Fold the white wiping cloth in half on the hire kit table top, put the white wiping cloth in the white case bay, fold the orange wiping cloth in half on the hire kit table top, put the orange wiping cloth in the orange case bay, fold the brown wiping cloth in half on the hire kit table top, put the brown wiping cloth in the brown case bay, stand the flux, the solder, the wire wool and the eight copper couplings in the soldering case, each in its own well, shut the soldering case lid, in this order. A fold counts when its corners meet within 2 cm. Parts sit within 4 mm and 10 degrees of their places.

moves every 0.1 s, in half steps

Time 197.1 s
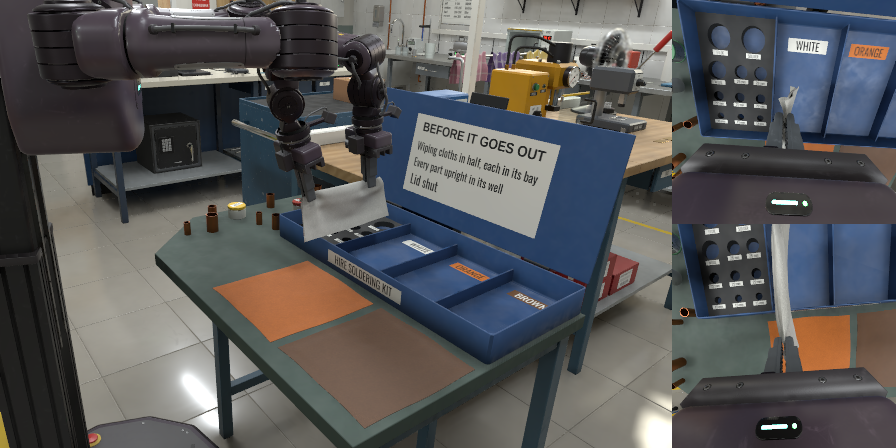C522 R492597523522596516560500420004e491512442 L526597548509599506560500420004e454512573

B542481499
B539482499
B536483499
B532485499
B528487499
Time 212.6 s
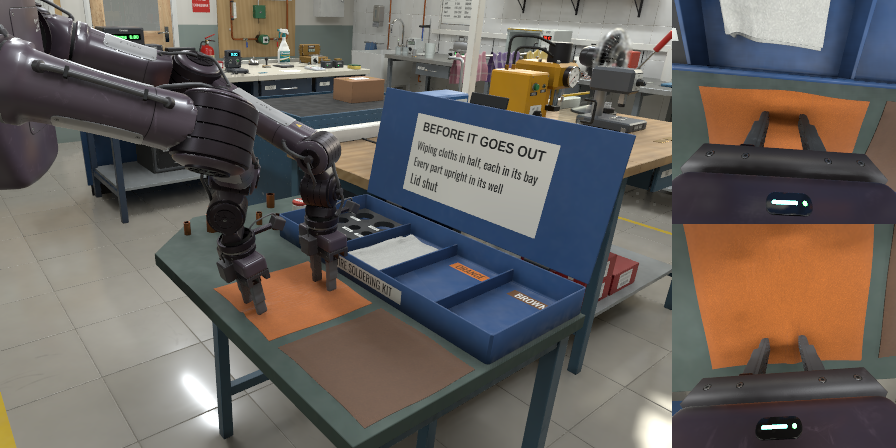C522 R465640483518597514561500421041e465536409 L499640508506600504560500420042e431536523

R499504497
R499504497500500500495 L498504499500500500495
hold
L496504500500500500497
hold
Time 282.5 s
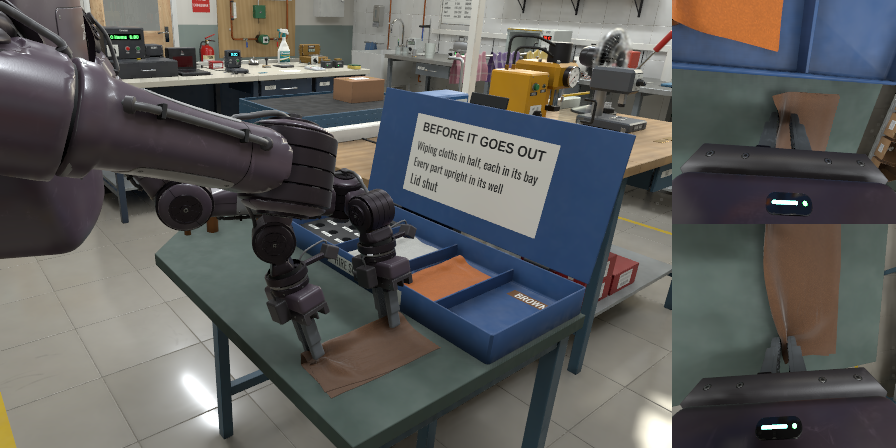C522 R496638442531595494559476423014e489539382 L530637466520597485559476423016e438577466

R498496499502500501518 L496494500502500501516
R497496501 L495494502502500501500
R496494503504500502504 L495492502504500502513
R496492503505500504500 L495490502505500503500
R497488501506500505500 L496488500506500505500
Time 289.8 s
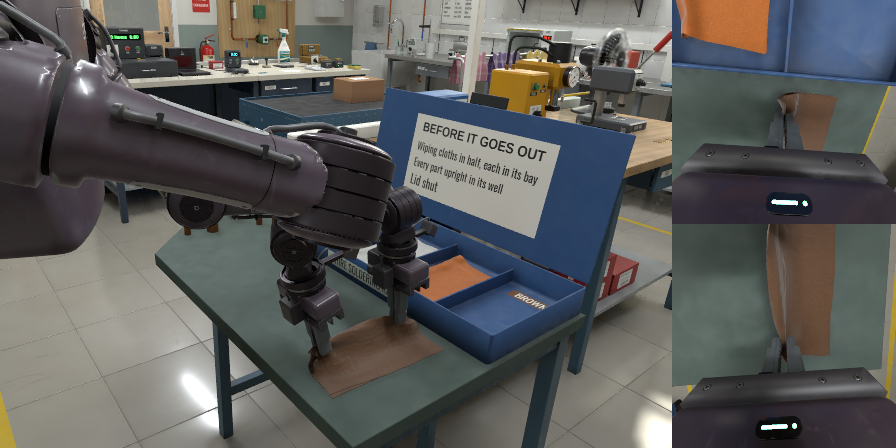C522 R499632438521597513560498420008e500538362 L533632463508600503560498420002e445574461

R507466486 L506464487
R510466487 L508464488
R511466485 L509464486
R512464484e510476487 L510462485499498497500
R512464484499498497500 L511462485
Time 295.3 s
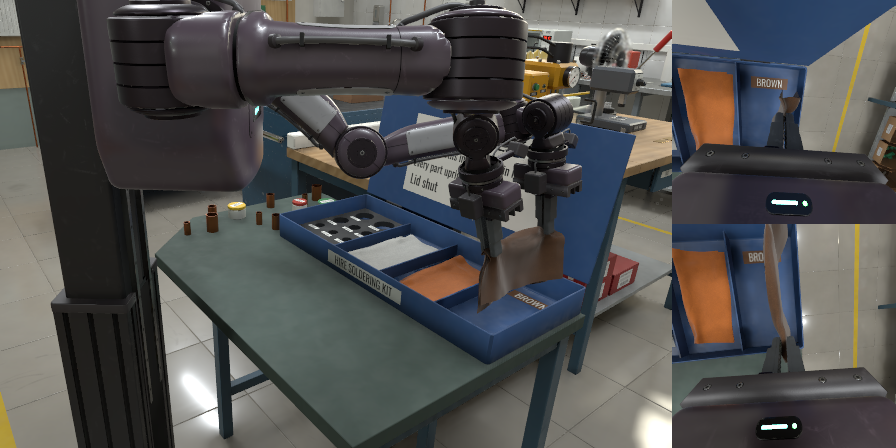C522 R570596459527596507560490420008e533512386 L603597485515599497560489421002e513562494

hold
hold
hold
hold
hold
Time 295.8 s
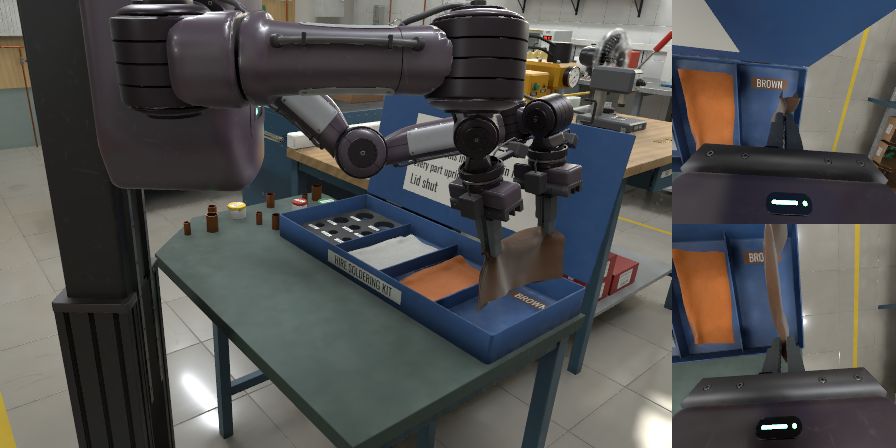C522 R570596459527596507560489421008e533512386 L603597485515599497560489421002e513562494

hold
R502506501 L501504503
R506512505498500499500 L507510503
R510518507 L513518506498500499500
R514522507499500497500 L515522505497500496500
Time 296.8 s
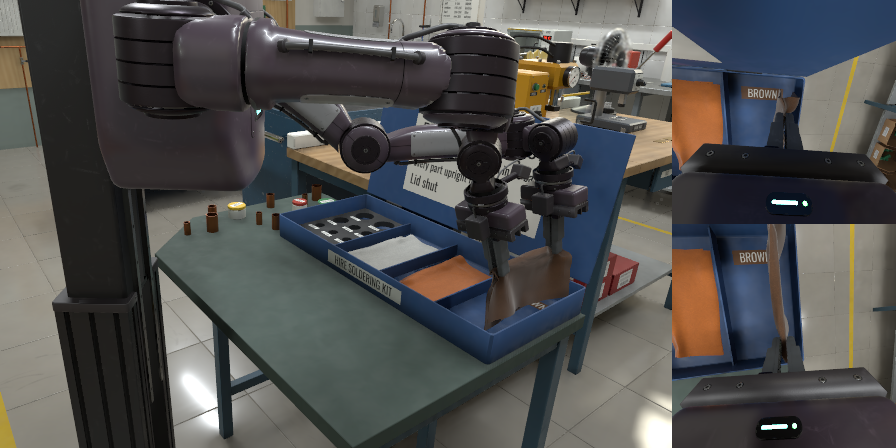C522 R575607460530595504559485421008e533516391 L609608485517598495560485421002e515561502

R506522487497500496500 L505522485497500496500
R507522486 L504522486496500498500
R506520487496500498500 L504520491496500498500
R505518489 L502518492497500496500
R502518496499500497500 L500516496497500496500
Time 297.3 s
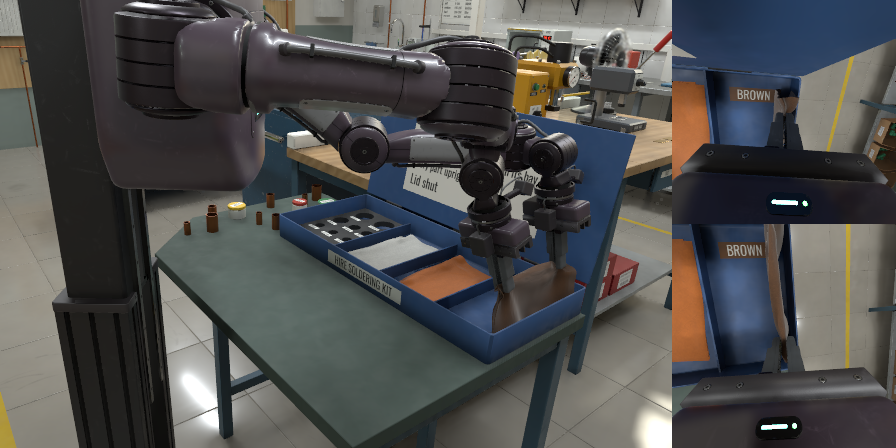C522 R578613457531595501559482421008e533519392 L611614483520598492560482422002e515561503

R496516500499500497500 L494514499
R490514506496500498500 L488512506498500499500
R487512514 L485510513
R483510518 L483510518498500499500
R483512518e498504523 L481510517
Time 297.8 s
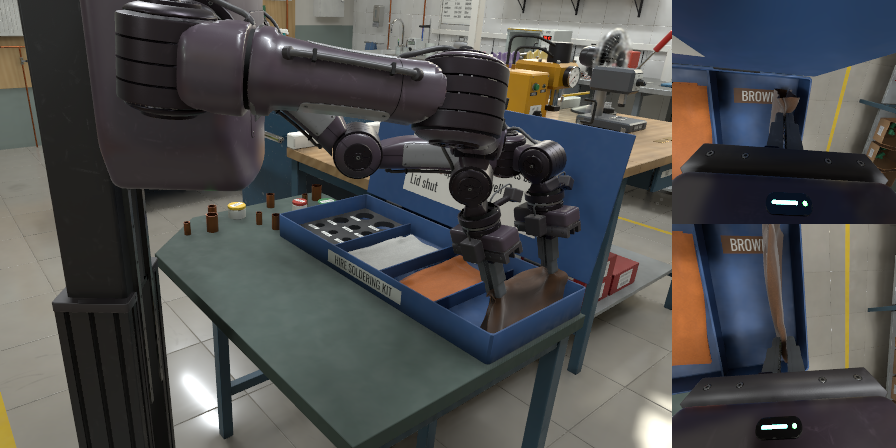C522 R575617461532595500559480422008e533522395 L608618486520597491560480422002e512564505

R483514516 L483512516
R484512515 L484512515
R484514515 L484512515
R484512515 L484512515
R483512516 L484512515
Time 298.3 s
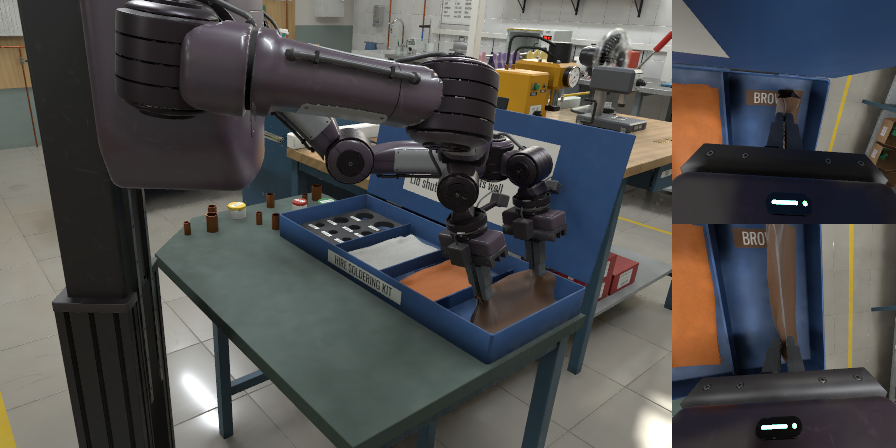C522 R571621466532595500559480422008e532524400 L605622491520597490560480422002e508568507

R486514516 L484514515
R486514516 L486514516
R489514515 L487514514
R490514513 L486514511
R489516510 L487516509
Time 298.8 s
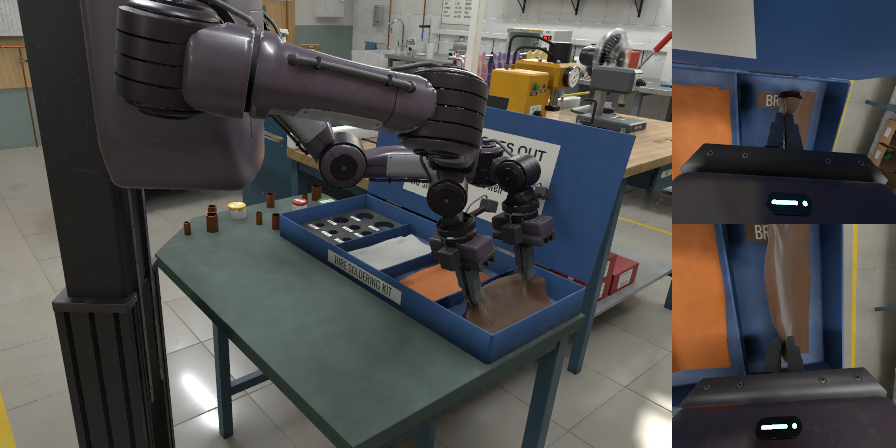C522 R568626470532595500559480422008e530528405 L601627495520597490560480422002e505570509

R489518510 L489516510
R489520510 L489518510
R491520509 L489520510
R492520507 L489520510499500497500
R490522506 L489518508
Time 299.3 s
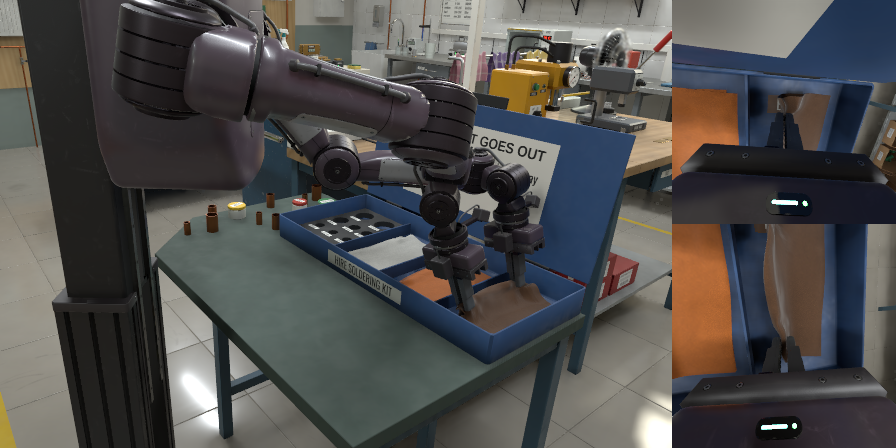C522 R566632473532595500559480422008e529532409 L599633498521597490560479422002e502572512

R489522504 L492520507
R492518503 L493520506
R494516504 L494516504
R495512502 L495510502
hold
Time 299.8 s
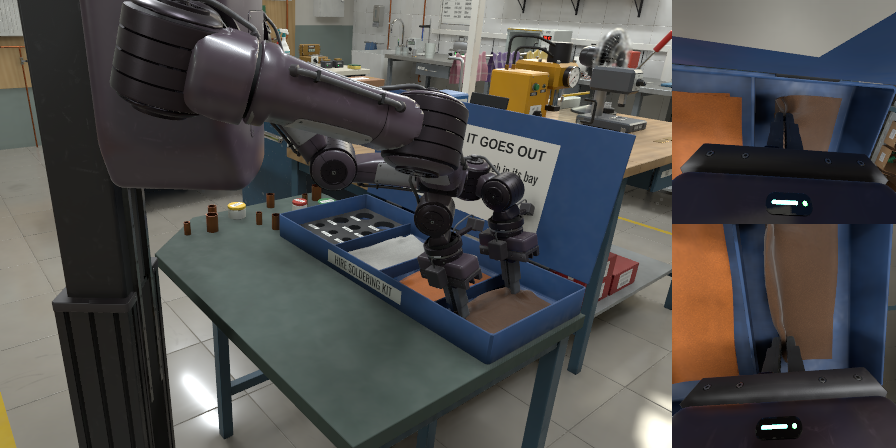C522 R565637475532595500559480422008e527535411 L598637500521597490560479422002e500573513

L496500498
hold
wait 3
R496498498499500497504 L499496497500500500514
R496498498499500497509 L497496496500500500506
R497498496 L497496496500502500500
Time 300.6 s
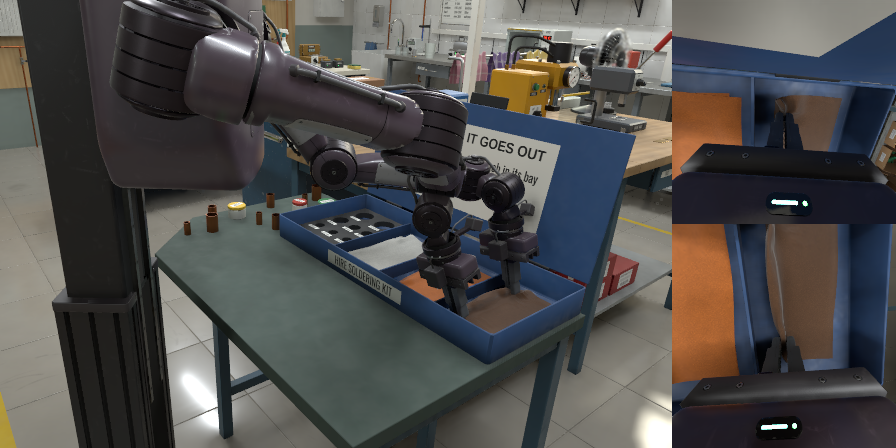C522 R565637475533594499559479422010e527535411 L598637500521597490560479422002e500573513

R497496496500500500514 L497494496500502500509
Le514490504
R498494499500500500493 L499494497500500500510
R498494499 L498492499
R497494496 L497490496500500500508
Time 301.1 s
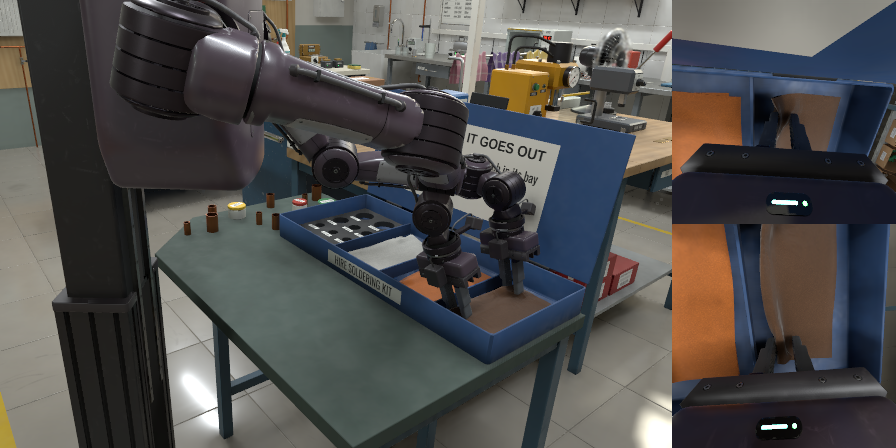C522 R565636475533594499559479422024e527535411 L598636499521597490559479422016e501572514

R497492496502498501515 L497492496502500501500
R498492499504498502507 L496492498503500504506
R497492501504500502500 L496490498505500504500
R497490501505500503516 L496490498505500503500
R498484499505500504500e505488494 L496486498505500503500
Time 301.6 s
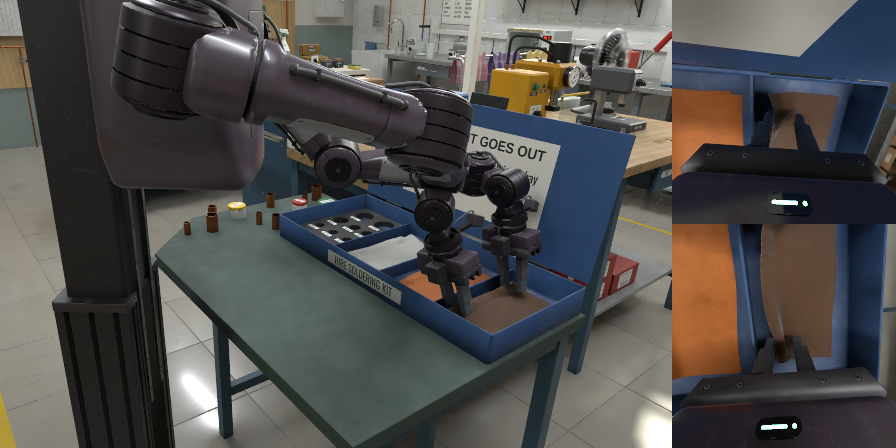C522 R564634475532595502560482422030e528534409 L598635499518598493559483421030e502572513

R497480496505500504504 L496480498505500503504
R497476496505500503500 L497474496503500504500
R498474495505500503500 L497472496503500504500
R498472495505500504500 L500468496505500503500
R500470496503500504506 L498468495505500503505
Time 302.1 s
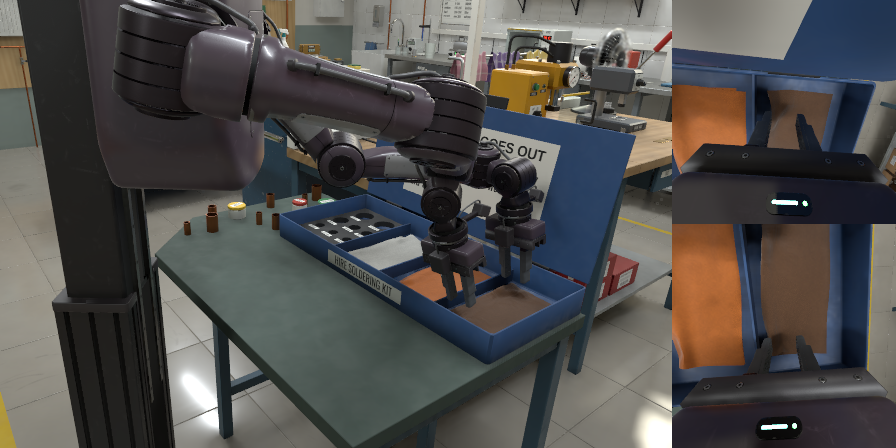C522 R564628474528596507560488421034e530530404 L598628499515599497560488421034e504570511

R500468496504500502500 L498466495505500504500
R497466496505500503504 L500464496503500504504
R499464493 L503464495504500502500
R502460492503500504504 L502462490504500502505
R504458491503500504500e506472487 L502458490504500502500
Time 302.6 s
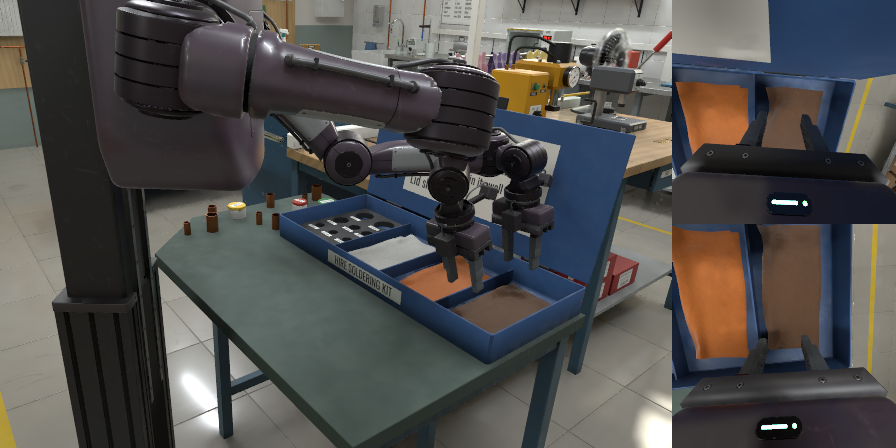C522 R565619473526596510560492421048e532526399 L599619498513599500560492421048e507568507

R504456491504500502500e505476489 L502456490504500502500
R501462494e503482488 L502464492503500504500
R501474494502500501500 L501472494
R500486496 L498484495
R499494497500500500505 L497494496500502500505
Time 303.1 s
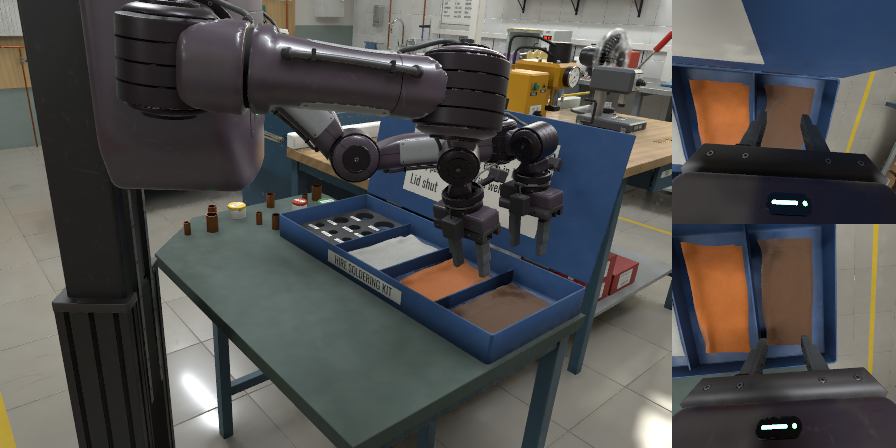C522 R566611472524596512560494421048e533520396 L600611496511599502560495420048e510566503

hold
hold
hold
R498498499500500500497 L496496498501498498497
hold
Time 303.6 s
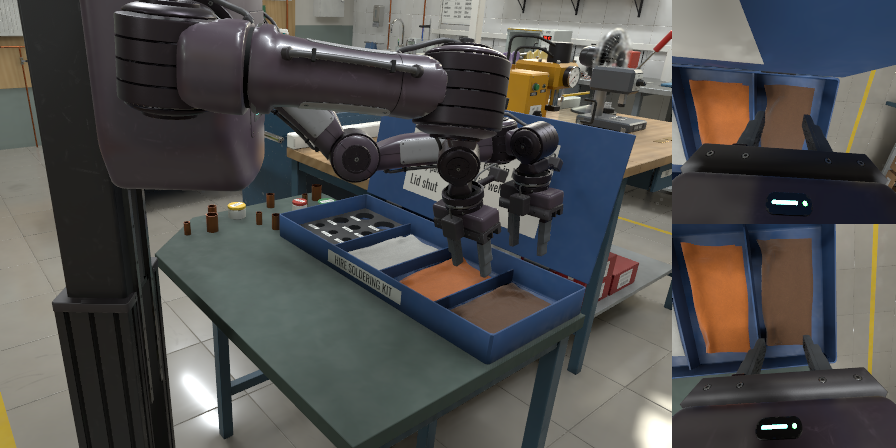C522 R566611472524596511560494421053e533520396 L600611496511599502560495420053e510566503

hold
hold
Le515484510
L498498499e524474516
Le526470519
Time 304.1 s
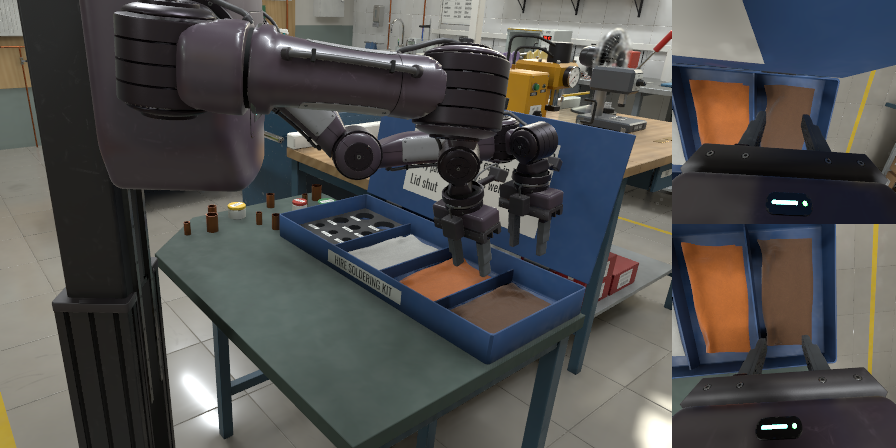C522 R566610472524596511560494421050e533520396 L600611496512599502560495420050e512564504

Le527466522
Le526464524
Le525462527
Le525460527
Le520468523
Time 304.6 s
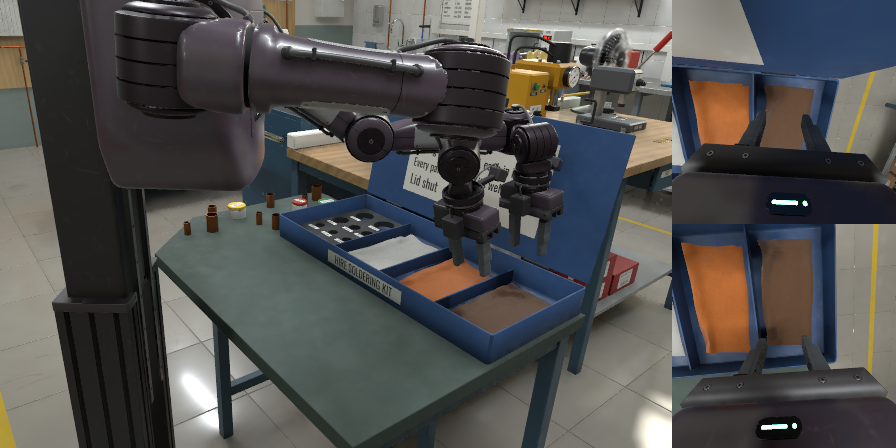C522 R566610472524596511560494421050e533520396 L600611496512599502560495420050e518556510

hold
hold
L495496497
hold
hold
R494494488500502500500 L493496497500502500500
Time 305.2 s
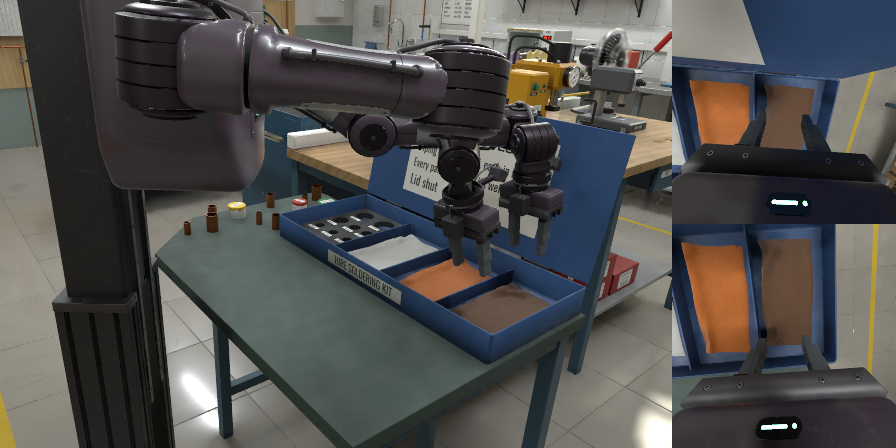C522 R566610472524596511560494421050e533520396 L600611496512599502560495420050e518555512

R490488475501506503500 L487496494502502501505e496506489
R485480457500510504500 L480492491502502501500e483528470
R475472440499514506500 L471492491500504500500e471542453
R473466432499516506500 L466494493e468542450
R473464432498516508500 L463492494503504499503e471534453
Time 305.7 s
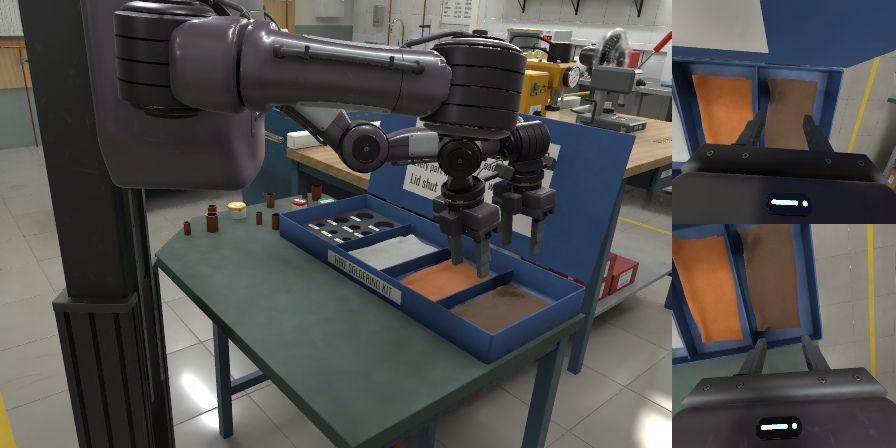C522 R562605460521597509552496415050e533518384 L595610495511599502558495419055e513563502

R472466434498516508500e494472446 L465492495e472528456
R472466434498516508504e491456449 L468492494503504499500e473524463
R472466434498516508500e488456450 L468492494e473520472
R472466434498518508500e484454450 L468492494502504501500e474518476
R478476452499512506500e488464465 L476496495e477518493
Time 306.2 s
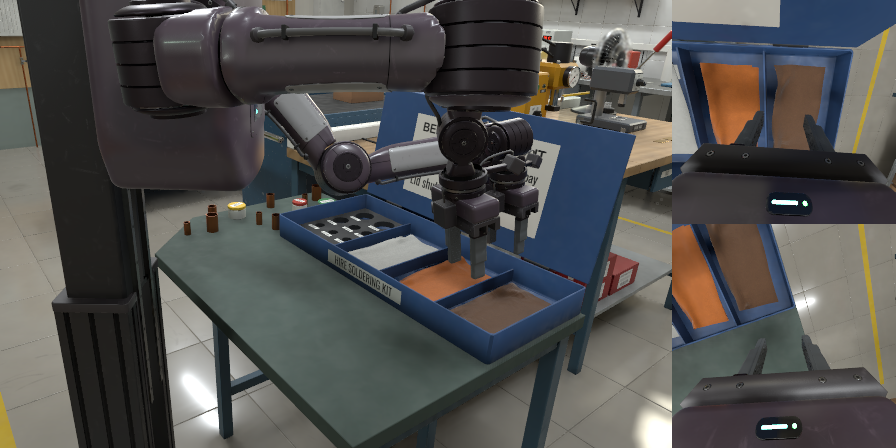C522 R555595441516599505538499407052e530507369 L587609493512599503555496417057e504570489

R490488480e494484488 L488498497500500500505e482518514
R497496496499502502497 L497498501e485516522
R499500502 Le484516524
Le485514522
L496498498501502498505e486512520
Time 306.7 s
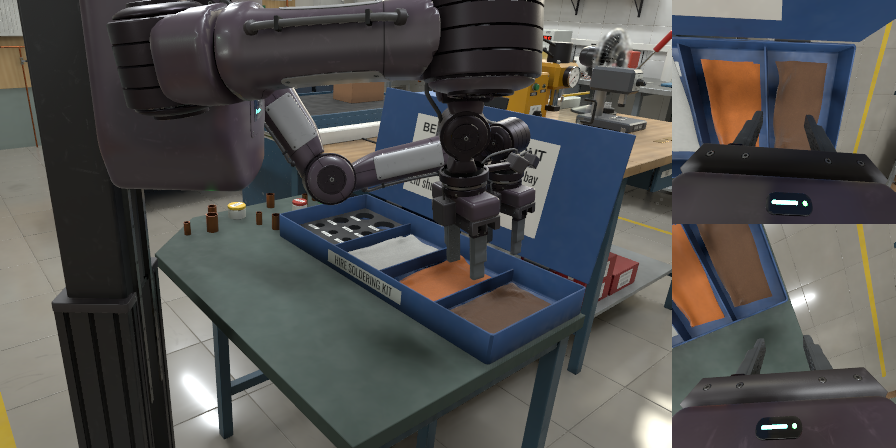C522 R554594439514599504536499407054e529505367 L586609493511599503555496417062e498575493

L496498498501502498497e487512518
Le489510519
Le491508520
hold
Le494506517
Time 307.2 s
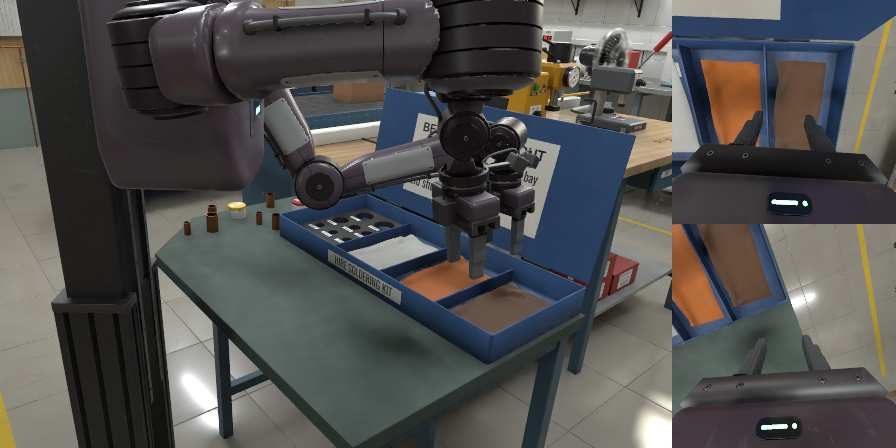C522 R554594439514599504536499407051e529505367 L586609493512599503554496416059e494578496

hold
R491490482499504502500 L489496499e491506514
R482476454500510504500e482472463 L477496498500502500504
R473466436499514506500e472450451 L468496494
R469460434499516506504e467448453 L467494491501504498506
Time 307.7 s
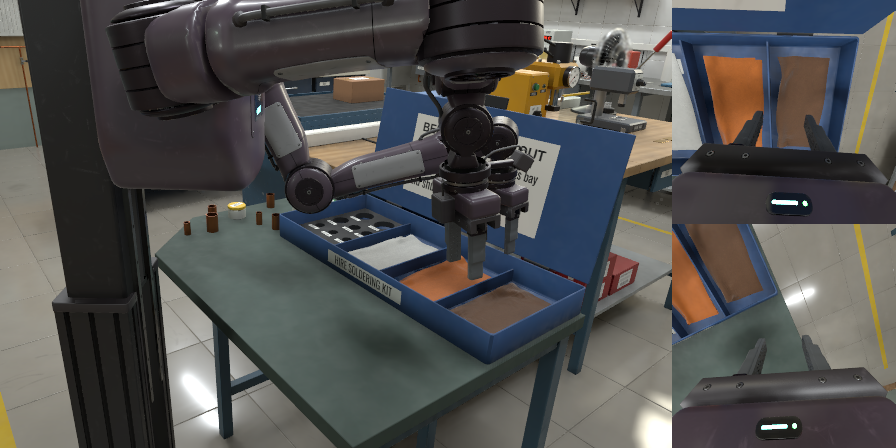C522 R551590430511599503529500404051e525499360 L582608493512599503554496416059e489581498

R470462437499518506500e464454454 L469494492
R473464436498518508500e461458455 L469496494502504501500
R473466436498516508500e460470454 L469496496502504501500
R470468437498516508500e457472455 L469494496501504498504
R470468437498516508500e454476456 L469494494
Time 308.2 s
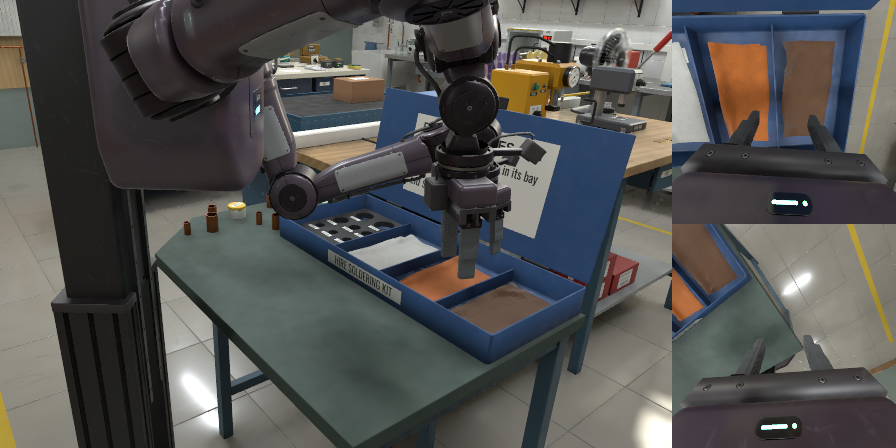C522 R543580412505600501513501401055e514488346 L574607491513599504550496414069e482584497

R473466436498516508500e453486455 L469494494500502500500
R476470444498514508500e458490462 L473496496502504501500
R482476458499510506503e466484477 L479498497
R490486475498506504500e480484491 L488498501
R494494493
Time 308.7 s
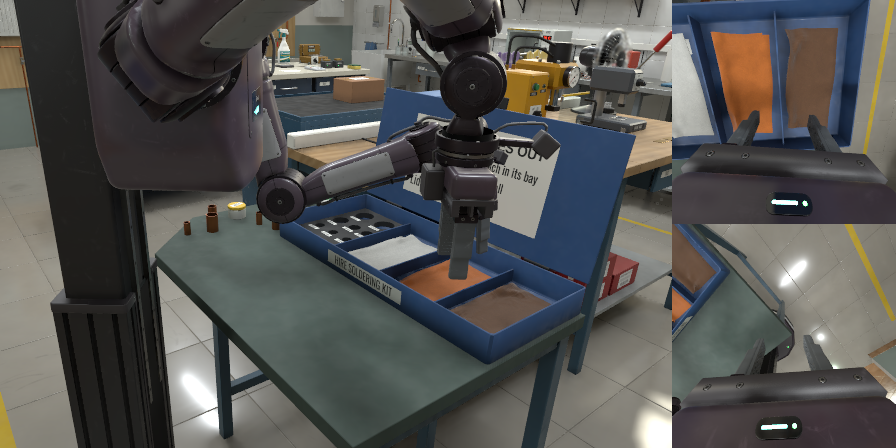C522 R538573399500600501502501400055e502484337 L568606489513599504548497413069e478586497

hold
R499500502500500500503
R497500501500500500495
R497498501
hold
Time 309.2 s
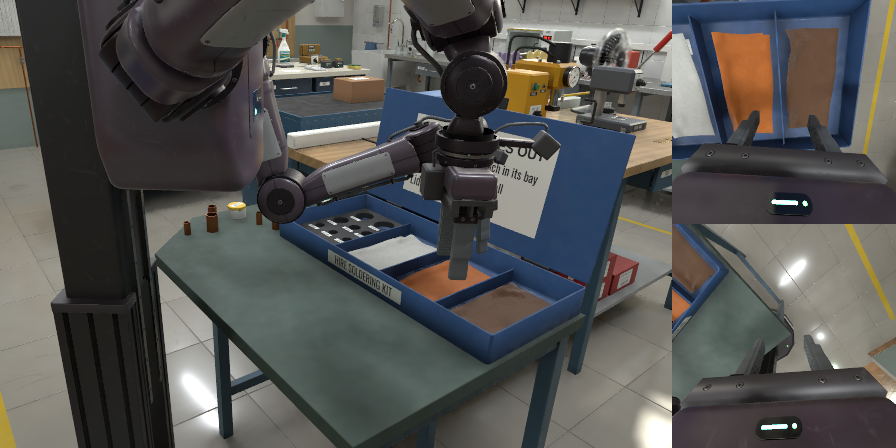C522 R538573399499600501502501400053e502484337 L568606489513599504548497413069e478585497

hold
L497500501
hold
hold
R498498504 L498500504
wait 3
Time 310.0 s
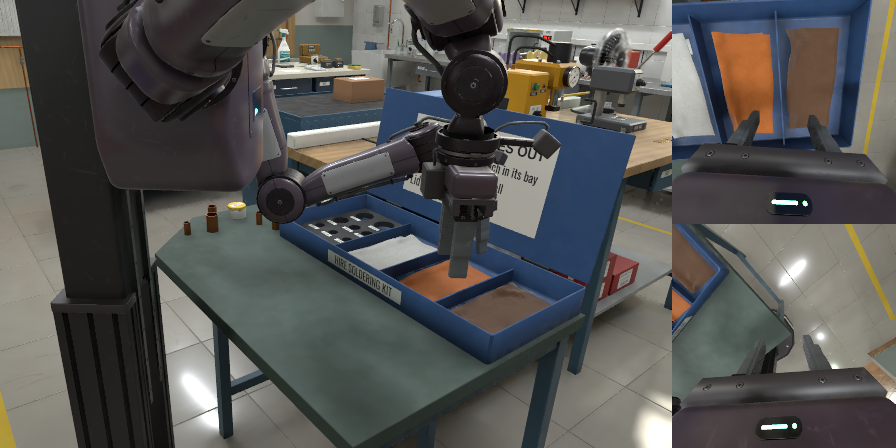C522 R538573399499600501502501400053e503484338 L568607490513599504548497413069e477586497

L500498500
L505492498502500496500
L516482494502500490500
L527472490505500485500
L536462484508500479500e525492518
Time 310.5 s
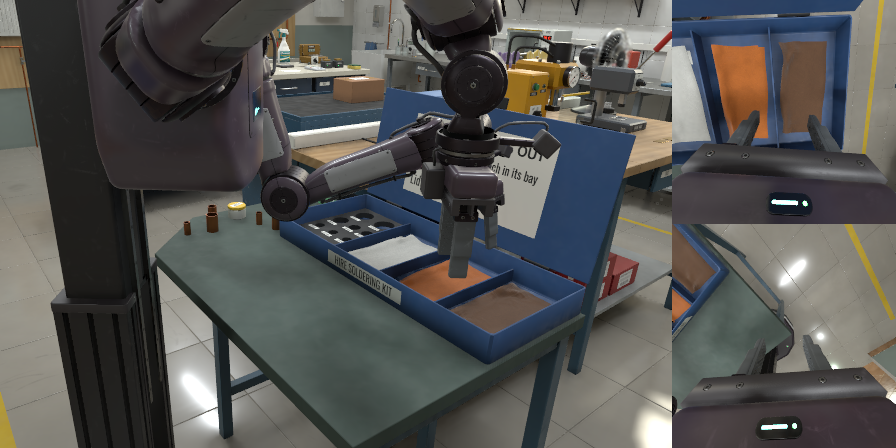C522 R538573399499600501502501400053e503484338 L573602488521597508548496412069e479585499

L542452476510502474500e529490523
L546444469508504469500e534488531
L547440460508504464500e537484539
L545438451507506461500e541478544
L540440439507514461500e544472547
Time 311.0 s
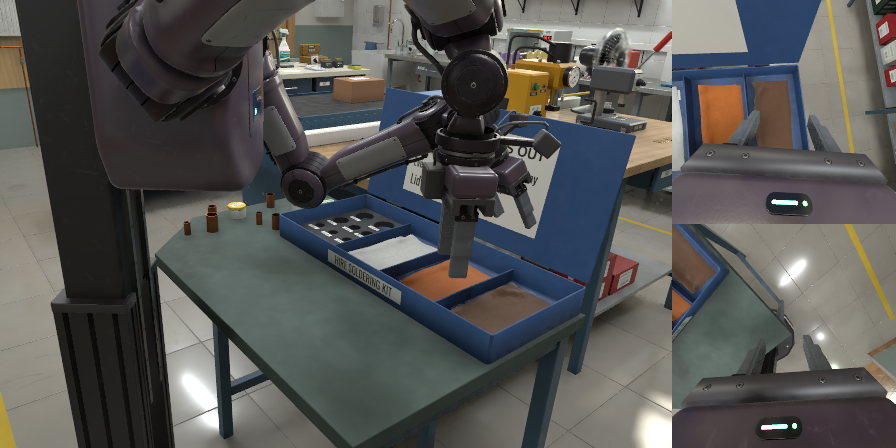C522 R538573399499600501502501400053e503484338 L586587476552584514542489410069e489581509

L535444430506522463500e548468549
L527452424505528465500e549462550
L514466425506532469500e549454554
L501486432505534476500e546446557
L492498437504538482500e546438557
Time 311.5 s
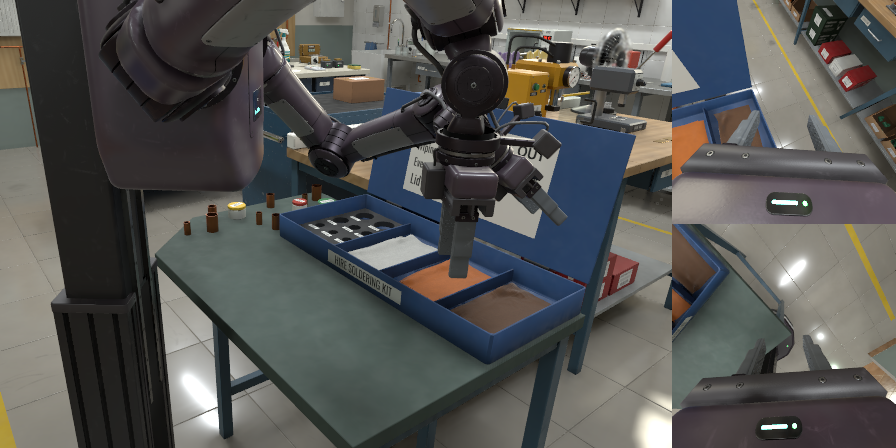C522 R538573399499600501502501400053e503484337 L591578456576566500511487401069e502570524

L486502440503540488500e549430552
L482506449500540496500e547422546
L476516467501536503500e540418546
L470528493504530511500e533414542
L466540521507524519500e524414542
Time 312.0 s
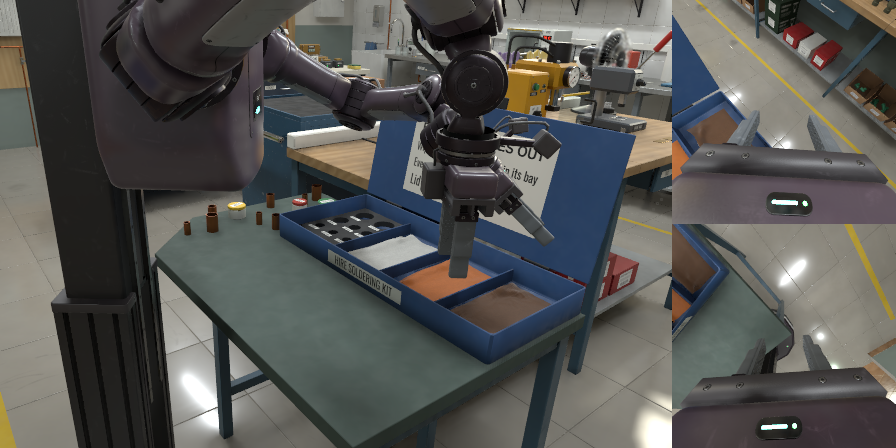C522 R538573399499600501502501400053e503484337 L585583448571567478480490403069e513548537

L464546547510516527500e518414542
L464548571510508531500e509414537
L463546588511498532500e502420538
L461542601511490534500e495428535
L460534607511486534500e490430531
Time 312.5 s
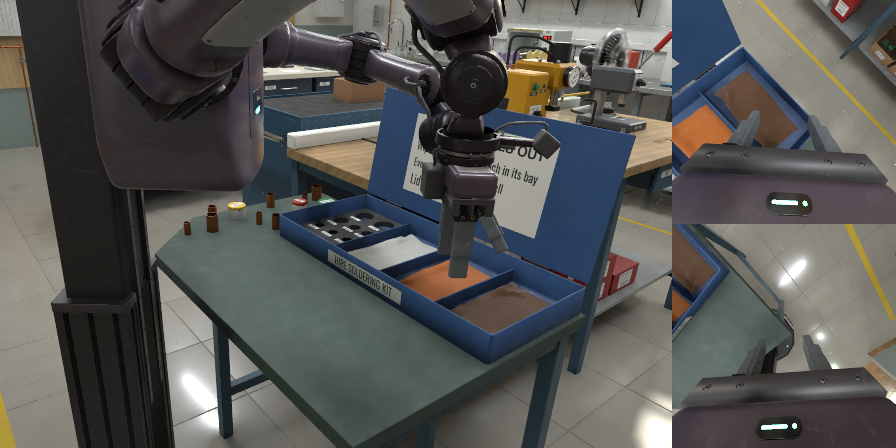C522 R538573399499600501502501400053e503484337 L575596470549586485482493402069e514526549

L458526608511482532500e487438527
L456516603510478531500e485448526
L457510595507476528500e483454521
L461506583506476525500e486462516
L463502569506478520500e489468510
